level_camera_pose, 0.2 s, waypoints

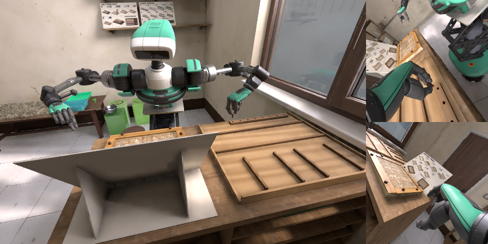R -507 362 633, 36 88 -32, 65 -48 -58, 50, tips 15 2 124, 15 91 125, 6 44 74, -9 40 66, -21 40 59. L 251 393 783, 0 100 0, 98 0 19, 6, tips 15 -36 124, 24 -56 125, 6 -57 125, -9 -41 57, -21 -41 52. Base. Camera 476, -2 49 87, 100 4 0
R373591408536588468565452442050t500500500i500500500m500500500r500500500l500500500 L563598446500600500598500519006t500500500i500500500m500500500r500500500l500500500 B500500500

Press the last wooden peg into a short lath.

L554595438500600500598500519000t499491497i499503499m499505498r499499499l500499499
